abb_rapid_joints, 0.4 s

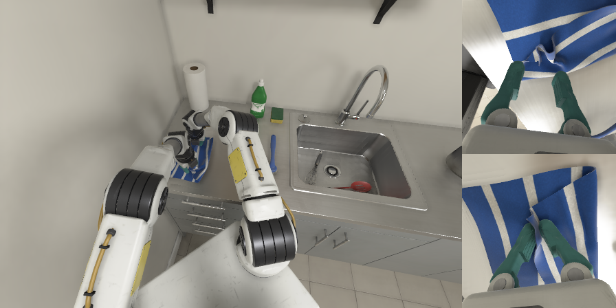R joints 25 69 29 66 -47 44 -125, 617 -281 932, 20 -12 -97, -63 -78 -4, 1. L joints -49 57 -14 71 18 44 44, 483 -176 983, 13 -12 -98, 23 -96 15, 35. Torso joints 762. Camera 6 -46 1657, 51 -35 -79, -57 -82 0
T_ROB_R: MoveAbsJ [25.4,68.5,29.3,65.6,-46.5,43.7,-124.7], vmax, fine, tool0;
T_ROB_R: g_MoveTo 1.5;
T_ROB_L: MoveAbsJ [-48.6,56.8,-14.2,70.9,17.7,43.9,43.6], vmax, fine, tool0;
T_ROB_L: g_MoveTo 35.1;
Set_torso [762.0];

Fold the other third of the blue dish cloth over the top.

T_ROB_R: g_MoveTo 0.0;
T_ROB_L: MoveAbsJ [-50.2,56.5,-16.4,72.7,20.5,43.2,54.2], vmax, fine, tool0;
T_ROB_L: g_MoveTo 26.1;
